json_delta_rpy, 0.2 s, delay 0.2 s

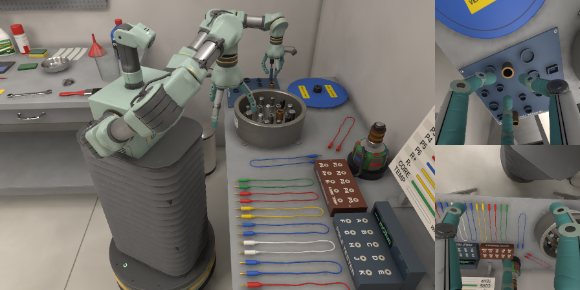R 383 -7 1163, 0 0 -100, 0 100 0, 142, tips 0 -82 147, 71 41 147, -71 41 147. L 307 680 958, 0 -1 -100, 57 -82 1, 43, tips 0 29 146, 26 -15 147, -25 -15 146. Base. Camera 754 -776 1707, -37 69 -63, 89 45 -2

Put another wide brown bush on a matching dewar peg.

{"left": {"position": {"x": -0.9, "y": -1.0, "z": -7.3}}}
